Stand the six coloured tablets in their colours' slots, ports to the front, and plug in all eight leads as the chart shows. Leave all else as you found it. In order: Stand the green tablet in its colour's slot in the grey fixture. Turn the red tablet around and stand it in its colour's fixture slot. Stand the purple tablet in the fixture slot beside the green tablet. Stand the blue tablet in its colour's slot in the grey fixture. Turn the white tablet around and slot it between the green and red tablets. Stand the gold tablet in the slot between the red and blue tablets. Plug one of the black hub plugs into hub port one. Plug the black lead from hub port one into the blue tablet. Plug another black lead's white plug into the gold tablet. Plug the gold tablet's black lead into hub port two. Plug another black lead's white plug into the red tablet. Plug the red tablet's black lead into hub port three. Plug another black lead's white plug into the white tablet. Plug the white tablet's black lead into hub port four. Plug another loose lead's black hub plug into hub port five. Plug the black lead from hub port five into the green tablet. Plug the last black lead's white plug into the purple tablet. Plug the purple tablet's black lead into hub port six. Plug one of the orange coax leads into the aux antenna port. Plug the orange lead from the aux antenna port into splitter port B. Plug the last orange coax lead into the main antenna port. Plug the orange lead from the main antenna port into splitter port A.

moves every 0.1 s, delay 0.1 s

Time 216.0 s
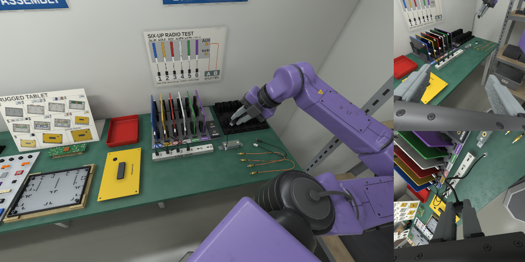C547 R536595356456586527572552453015e615578285 L406585259562529573572517433094e402590144 E458547

R528514475481500500500
R528515474480500499500
R527515475481499499500e501489483
R524515478482499499500e501486485
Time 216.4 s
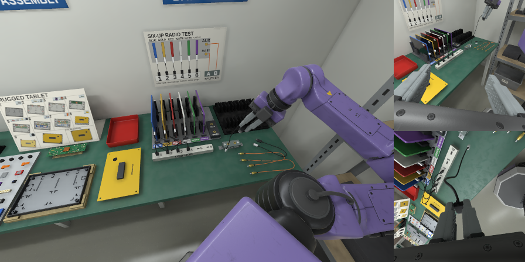C547 R544599350456589512571543445015e615577279 L406584259562529573572517433094e402590144 E458547

R520516482484499500500
R512520492490500499500
R504524502497501498500
R495526513504502497500
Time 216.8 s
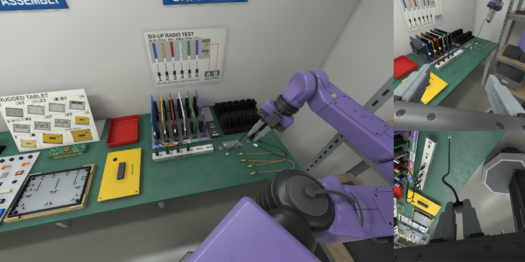C547 R550605344456590496572533439015e615575275 L406585259562529573572517433094e402590144 E458547

R489526522510503496500
R484528529515504495500
R481529535519505493500
R478530538522505492500
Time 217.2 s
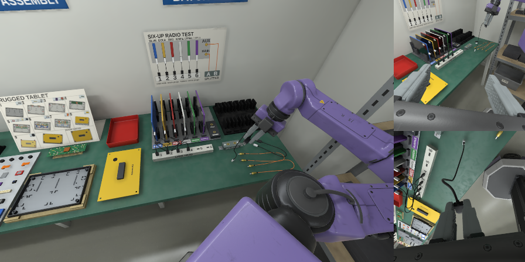C547 R548613349459591503572534439015e615576278 L406585259562529573572517433094e402590144 E458547

R476529540524506492500
R476531541525506492500
R477532541525507492500e496499528
R478536538525506491500
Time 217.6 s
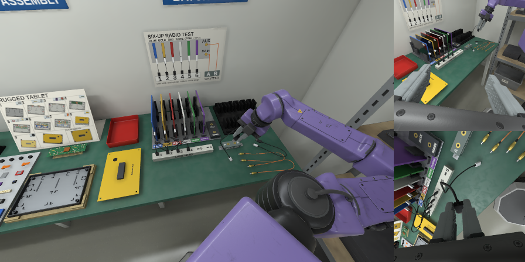C547 R542623361469591526572541443015e615578284 L406585259562529573572517433094e402590144 E458547

R477537534525504490500
R472537528525500489500
R467535523525496488500
R461532516524492487500
